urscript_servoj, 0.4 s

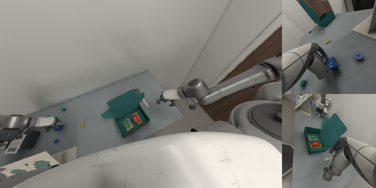R joints 68 85 -127 137 -15 -18 71, 356 -234 222, 0 0 -100, 46 89 0, 36, tips 13 15 126, 16 87 128, 7 47 80, -11 44 71. L joints 44 65 -122 48 10 60 26, 448 564 26, 0 -1 -100, -8 100 -1, 21, tips 15 -24 122, 18 -75 122, 7 -49 67, -11 -47 60. Torso joints 934. Base. Head -13 58. Camera 122 -15 798, 52 -12 -85, -23 -97 0
servoj([1.1891, 1.4787, -2.2194, 2.3981, -0.2665, -0.3093, 1.2442]) # right
rq_move(166) # right
set_thumb([0.013, 0.015, 0.126]) # right
set_index([0.016, 0.087, 0.128]) # right
set_middle([0.007, 0.047, 0.080]) # right
set_ring([-0.011, 0.044, 0.071]) # right
servoj([0.7707, 1.1358, -2.1295, 0.8416, 0.1808, 1.0522, 0.4480]) # left
rq_move(203) # left
set_thumb([0.015, -0.024, 0.122]) # left
set_index([0.018, -0.075, 0.122]) # left
set_middle([0.007, -0.049, 0.067]) # left
set_ring([-0.011, -0.047, 0.060]) # left
set_torso([0.934])
set_base([0.000, 0.000, 0.0000])
set_head([-0.2344, 1.0077])

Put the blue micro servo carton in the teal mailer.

servoj([1.1898, 1.4779, -2.2195, 2.3977, -0.2656, -0.3092, 1.2443]) # right
set_thumb([0.014, 0.015, 0.126]) # right
set_index([0.017, 0.086, 0.127]) # right
set_middle([0.007, 0.047, 0.081]) # right
servoj([0.8774, 1.2813, -2.1273, 1.0427, 0.0815, 1.0055, 0.5092]) # left
rq_move(241) # left
set_thumb([0.016, -0.037, 0.119]) # left
set_index([0.019, -0.063, 0.118]) # left
set_middle([0.007, -0.048, 0.068]) # left
set_ring([-0.011, -0.046, 0.061]) # left
set_base([0.000, 0.000, 0.0001])
